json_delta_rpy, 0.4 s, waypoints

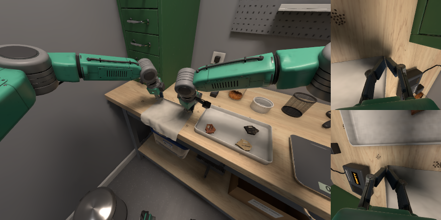R 590 -56 23, 39 -21 -90, -66 62 -43, 3. L 675 109 21, 39 -20 -90, 89 -16 42, 3. Base. Head 8 41. Camera 128 12 420, 74 10 -67, 13 -99 0

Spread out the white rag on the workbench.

{"right": {"position": {"x": 20.7, "y": -11.2, "z": -5.6}, "rotation": {"roll": -0.3, "pitch": -1.5, "yaw": 0.0}, "grip": 0.00}, "left": {"position": {"x": 20.2, "y": -10.7, "z": -3.6}, "rotation": {"roll": -0.8, "pitch": -2.0, "yaw": 0.0}, "grip": 0.00}, "base": {"forward": 0.0, "left": -0.2, "turn_left": 0.0}, "head": {"pan": -0.2, "tilt": -0.1}}
